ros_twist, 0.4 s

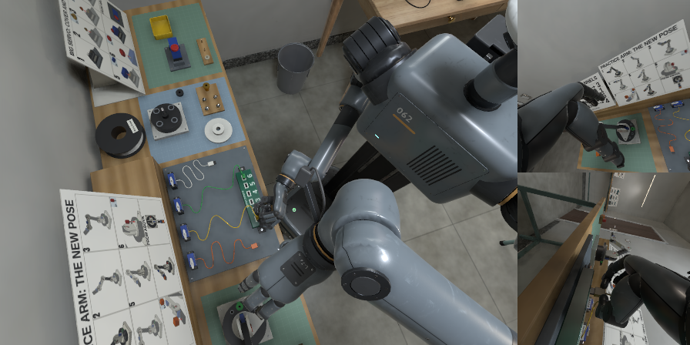R 425 -152 48, 87 -30 -40, 41 88 23, 3, tips 18 31 107, 25 57 109, 6 45 63, -14 43 56. L 522 -21 462, 0 0 -100, -100 0 0, 96, tips 17 13 122, 29 -106 123, 6 -107 125, -18 -107 121. Camera 568 -50 993, -25 -21 -94, -75 66 5

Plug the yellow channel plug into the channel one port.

right_twist: {linear: {x: -0.001, y: 0.002, z: -0.002}, angular: {x: 0.00, y: 0.01, z: -0.02}}
right_gripper: {position: 0.000}
right_thumb: {thumb_x: 0.000, thumb_y: 0.010, thumb_z: -0.005}
right_index: {index_x: -0.002, index_y: -0.010, index_z: -0.007}
right_middle: {middle_x: 0.000, middle_y: 0.000, middle_z: 0.000}
right_ring: {ring_x: 0.000, ring_y: 0.000, ring_z: 0.000}
left_twist: {linear: {x: 0.000, y: 0.000, z: 0.000}, angular: {x: 0.00, y: 0.00, z: 0.00}}
left_gripper: {position: 0.096}
left_thumb: {thumb_x: 0.000, thumb_y: 0.000, thumb_z: 0.000}
left_index: {index_x: 0.000, index_y: 0.000, index_z: 0.000}
left_middle: {middle_x: 0.000, middle_y: 0.000, middle_z: 0.000}
left_ring: {ring_x: 0.000, ring_y: 0.000, ring_z: 0.000}
